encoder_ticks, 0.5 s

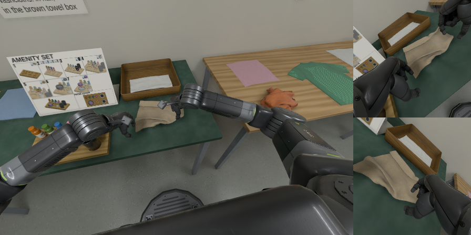R joints 54 36 -66 110 34 -78 59, 477 -96 82, -3 5 -100, 99 14 -2, 27, tips 15 18 124, 15 76 125, 6 44 74, -10 40 66, -22 39 60. L joints 43 45 -57 123 38 -73 58, 419 112 89, -6 -19 -98, -98 19 2, 26, tips 15 -18 124, 15 -76 125, 6 -44 75, -10 -40 66, -21 -39 59. Torso joints 333. Base. Head -12 52. Camera 73 -15 596, 59 -13 -80, -21 -98 0
2666,2458,1296,3302,2437,1160,2721,27,15,18,124,15,76,125,6,44,74,-10,40,66,-22,39,60,2540,2564,1404,3445,2482,1215,2707,26,15,-18,124,15,-76,125,6,-44,75,-10,-40,66,-21,-39,59,333,0,0,2048,1911,2640

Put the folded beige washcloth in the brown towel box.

2704,2502,1314,3343,2445,1108,2752,27,15,18,124,15,75,125,6,44,74,-10,40,66,-21,39,60,2637,2524,1412,3349,2529,1195,2599,26,15,-19,124,15,-76,125,6,-44,74,-10,-40,66,-21,-39,59,333,0,0,2048,1912,2640
